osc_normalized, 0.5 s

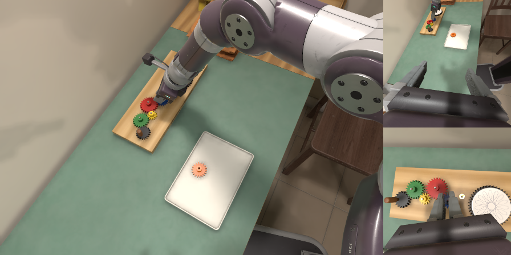R 570 -446 871, 49 -2 -87, -4 -100 1, 14. L 429 123 1087, 7 -73 -68, -95 16 -27, 94. Base. Camera 349 -54 1542, 13 -41 -90, -98 -22 -5

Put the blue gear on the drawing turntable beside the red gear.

[0.001, 0.001, -0.024, 0.000, 0.000, 0.000, 1.00, 0.000, 0.000, 0.000, 0.000, 0.000, 0.000, -1.00, 0.000, 0.000, 0.000]
